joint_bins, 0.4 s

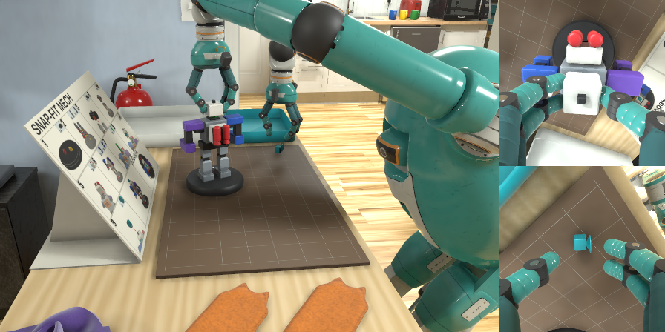R joints 111 87 -72 131 -77 86 101, 396 -226 901, 0 0 -100, -85 52 0, 44, tips 0 -31 146, 12 30 146, -12 30 146. L joints 141 30 -90 54 -62 97 80, 571 -25 1036, -2 -1 -100, 90 44 -2, 27, tips 0 22 145, 12 -22 146, -12 -22 147. Torso joints 378. Base. Camera 512 914 1302, -2 -91 -41, -100 2 1

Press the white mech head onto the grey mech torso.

128 128 128 128 128 128 128 89 128 128 128 128 128 128 128 128 128 127 128 128 130 128 127 129 26 128 128 128 128 128 128 128 129 127 128 128 128 128
